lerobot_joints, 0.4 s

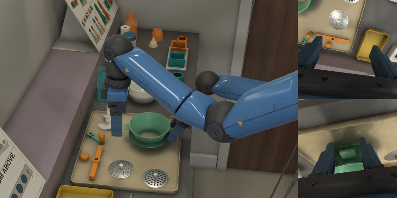R joints 10 -19 112 4 -69 -9, 410 -259 44, 42 -1 -91, 3 100 0, 48. L joints -31 39 73 0 -112 31, 563 -77 223, 0 0 -100, 0 100 0, 94. Torso joints 806. Base. Camera 437 965 1034, 4 -82 -58, -100 -6 3
{"right_j1.pos": 9.6, "right_j2.pos": -18.5, "right_j3.pos": 111.9, "right_j4.pos": 3.5, "right_j5.pos": -68.6, "right_j6.pos": -8.6, "right_grip.pos": 51, "left_j1.pos": -31.2, "left_j2.pos": 39.0, "left_j3.pos": 73.1, "left_j4.pos": 0.0, "left_j5.pos": -112.1, "left_j6.pos": 31.2, "left_grip.pos": 100, "t1.pos": 806.0, "forward.pos": 0.0, "left.pos": 0.0, "turn_left.pos": 0.0}

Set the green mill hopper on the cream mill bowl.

{"right_j1.pos": 9.4, "right_j2.pos": -18.5, "right_j3.pos": 112.0, "right_j4.pos": 3.4, "right_j5.pos": -68.7, "right_j6.pos": -8.4, "right_grip.pos": 0, "left_j1.pos": -31.2, "left_j2.pos": 39.0, "left_j3.pos": 73.0, "left_j4.pos": 0.0, "left_j5.pos": -112.0, "left_j6.pos": 31.2, "left_grip.pos": 100, "t1.pos": 805.9, "forward.pos": 0.0, "left.pos": 0.0, "turn_left.pos": 0.0}
